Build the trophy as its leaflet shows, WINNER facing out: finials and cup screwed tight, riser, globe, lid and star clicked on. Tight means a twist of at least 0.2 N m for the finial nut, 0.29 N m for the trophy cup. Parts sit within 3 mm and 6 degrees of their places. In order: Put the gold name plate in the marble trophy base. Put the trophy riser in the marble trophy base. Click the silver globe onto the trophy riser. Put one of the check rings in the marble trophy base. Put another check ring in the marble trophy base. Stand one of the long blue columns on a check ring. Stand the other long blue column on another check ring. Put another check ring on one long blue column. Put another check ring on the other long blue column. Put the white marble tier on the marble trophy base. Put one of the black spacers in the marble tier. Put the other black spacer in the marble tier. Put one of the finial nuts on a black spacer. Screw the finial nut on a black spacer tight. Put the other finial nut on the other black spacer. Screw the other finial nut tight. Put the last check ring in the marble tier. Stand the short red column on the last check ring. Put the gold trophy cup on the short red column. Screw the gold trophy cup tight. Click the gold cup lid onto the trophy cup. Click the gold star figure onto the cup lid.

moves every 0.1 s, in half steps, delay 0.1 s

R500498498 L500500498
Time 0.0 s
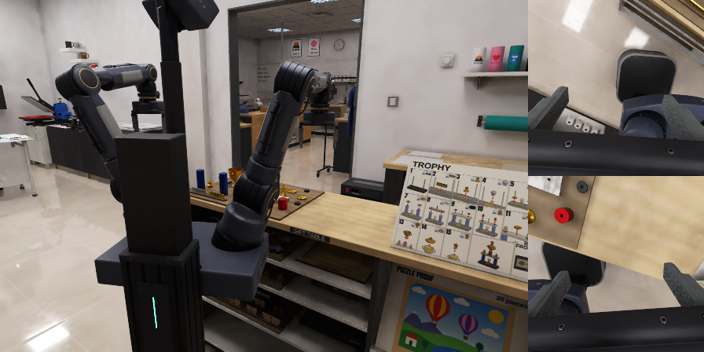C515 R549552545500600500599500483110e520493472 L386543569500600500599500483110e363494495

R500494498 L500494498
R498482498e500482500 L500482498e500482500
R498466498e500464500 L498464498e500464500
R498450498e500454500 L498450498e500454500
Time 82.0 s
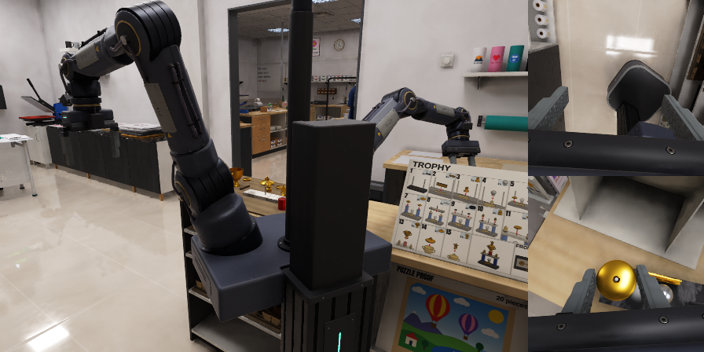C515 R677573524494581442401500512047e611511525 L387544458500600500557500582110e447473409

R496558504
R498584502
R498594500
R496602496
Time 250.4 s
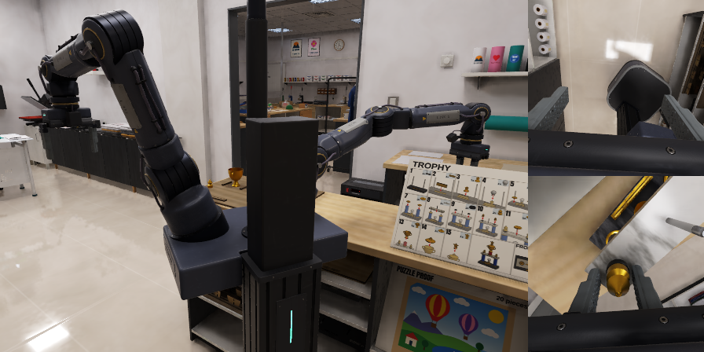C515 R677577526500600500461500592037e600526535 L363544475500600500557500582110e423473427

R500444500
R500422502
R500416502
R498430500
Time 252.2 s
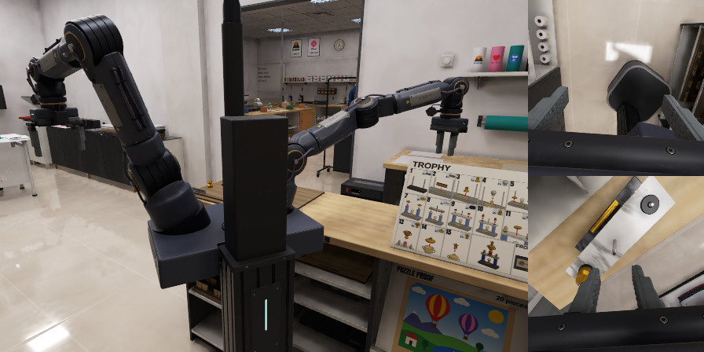C515 R660556538500600500461500592037e585518538 L345545488500600500557500582110e406473439

B517510499
hold
hold
hold
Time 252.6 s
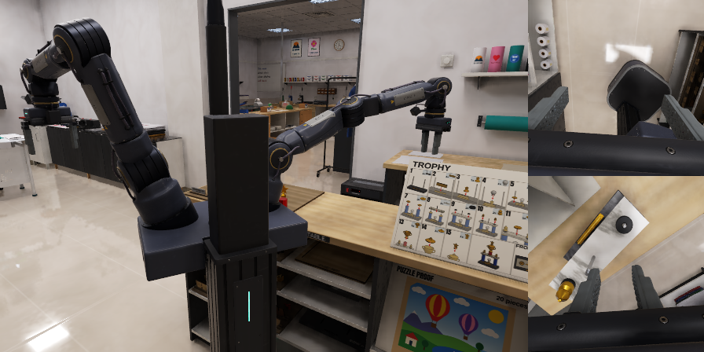C515 R652556542500600500461500592037e577519543 L338544494500600500558500582110e398473444

hold
hold
hold
hold
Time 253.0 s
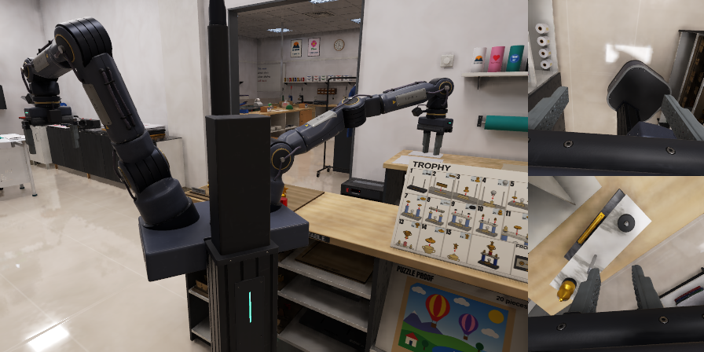C515 R653557542500600500461500592037e577519543 L338544493500600500558500582110e398473444

R477490510
R452482522500496500500
R424486537500478500500
R404496541500460500500
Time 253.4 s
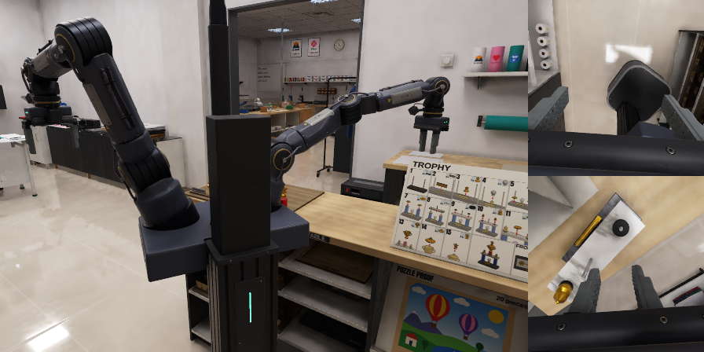C515 R647555545500600500459500591037e568513553 L338544493500600500558500582110e398473444

R392504544500448500500e388444580
R388508542498444500500e384444564
R392512542498442500500e388448544
R394518543500442502500e393452528
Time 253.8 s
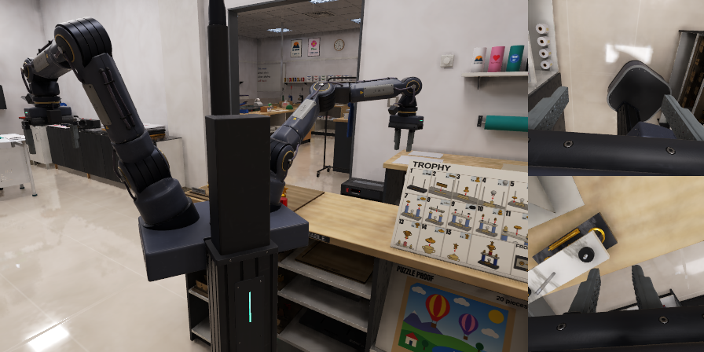C515 R628556553501600500433500574037e551504565 L338544493500600500558500582110e398473444

R398520543500442502500e400458517
R398520545498442500500e399460511
R398520545498444500500e401464503
R395520547500444502503e404470497
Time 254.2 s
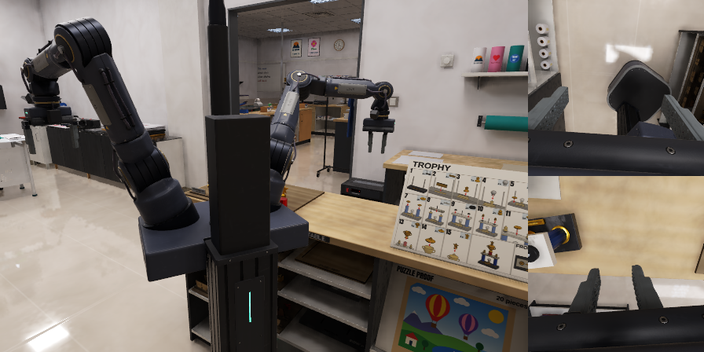C515 R607560563501600500409501541037e529494569 L338544493500600500558500582110e398473444

R398520543500444502500
R400520541500444500500
R398518539500442500500
R394516537500442502500
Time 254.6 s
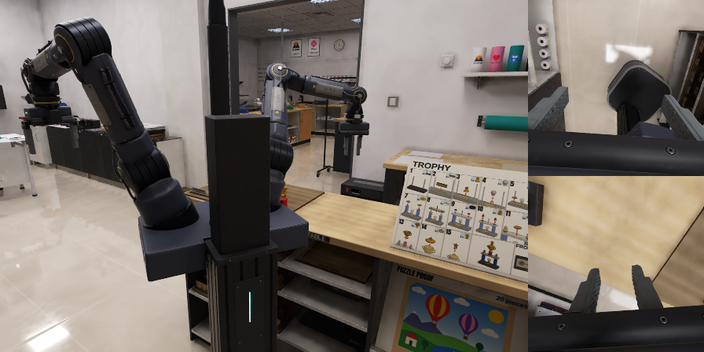C515 R586564572501600500400501501037e509489567 L338544494500600500558500582110e398473444

R396518537500444502500
R400520539500444500500
R400518541500444500500
R400514543500444502500
